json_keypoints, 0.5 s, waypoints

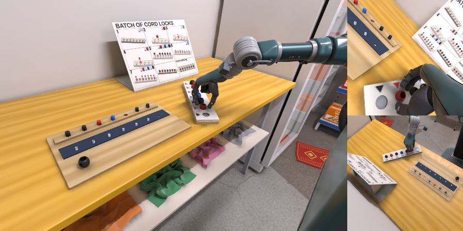R 473 -270 44, 0 0 -100, 99 14 0, 31, tips 15 22 124, 23 69 125, 6 68 125, -10 41 63, -21 39 57. Base. Camera 138 249 367, 57 -62 -53, -71 -70 4
{"arm": {"points": [473.3, -270.2, 163.5, 447.9, -273.5, 43.5, 498.5, -266.5, 43.5], "thumb": [15.1, 22.3, 124.0], "index": [23.3, 68.7, 125.1], "middle": [6.3, 68.1, 125.1], "ring": [-9.5, 40.6, 63.5], "little": [-21.1, 39.0, 57.4]}, "base": [0.0, 0.0, 0.000]}

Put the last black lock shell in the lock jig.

{"arm": {"points": [481.2, -192.9, 203.5, 457.1, -198.8, 83.5, 505.0, -185.7, 83.5], "thumb": [15.1, 24.6, 123.9], "index": [23.3, 68.9, 124.9], "middle": [6.3, 68.0, 124.9], "ring": [-9.5, 40.6, 64.3], "little": [-20.8, 38.9, 59.3]}, "base": [0.8, 0.0, 0.000]}
